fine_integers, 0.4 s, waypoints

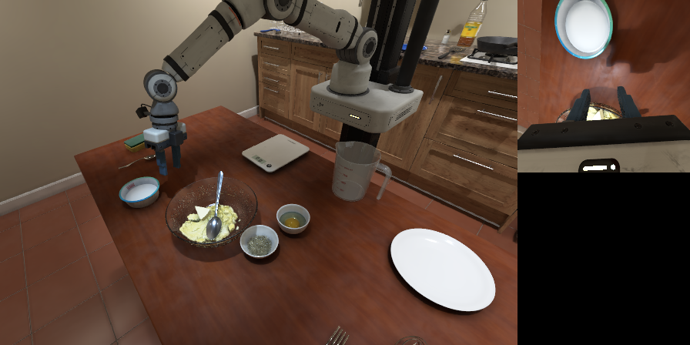R 799 -85 119, 19 8 -98, -89 -40 -20, 44. Camera 964 516 532, -50 -61 -62, -76 65 -3
79905,-8544,11903,-24937,16113,-1690,4355

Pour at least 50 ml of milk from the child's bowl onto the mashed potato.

81253,-17639,9743,-23433,16316,-2852,4355
